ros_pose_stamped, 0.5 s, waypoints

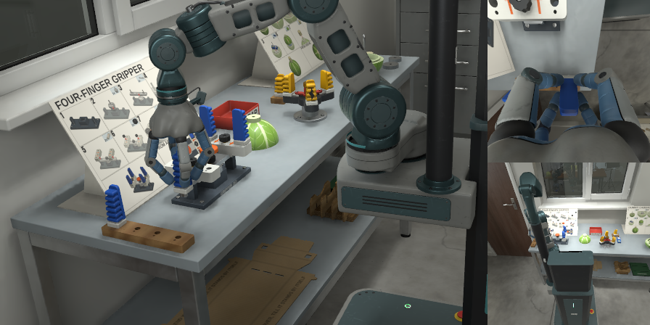R 411 389 133, 1 1 -100, -66 75 0, 32, tips 0 -25 156, 25 0 157, 0 26 157, -26 0 157. Base. Camera -302 1475 706, 43 -81 -40, -90 -43 -9
pose: {position: {x: 0.4113, y: 0.3886, z: 0.1330}, orientation: {x: -0.351, y: 0.936, z: 0.002, w: 0.006}}
gripper: {position: 0.0318}
thumb: {thumb_x: 0.0000, thumb_y: -0.0250, thumb_z: 0.1558}
index: {index_x: 0.0251, index_y: 0.0000, index_z: 0.1567}
middle: {middle_x: 0.0000, middle_y: 0.0258, middle_z: 0.1568}
ring: {ring_x: -0.0258, ring_y: 0.0000, ring_z: 0.1567}
base: {forward: 0.0000, left: 0.0000, turn_left: 0.000}

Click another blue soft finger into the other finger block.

pose: {position: {x: 0.4211, y: 0.2858, z: 0.1579}, orientation: {x: -0.357, y: 0.934, z: -0.003, w: 0.001}}
gripper: {position: 0.0169}
thumb: {thumb_x: 0.0000, thumb_y: 0.0016, thumb_z: 0.1407}
index: {index_x: -0.0157, index_y: 0.0000, index_z: 0.1284}
middle: {middle_x: 0.0000, middle_y: -0.0153, middle_z: 0.1283}
ring: {ring_x: 0.0152, ring_y: 0.0000, ring_z: 0.1283}
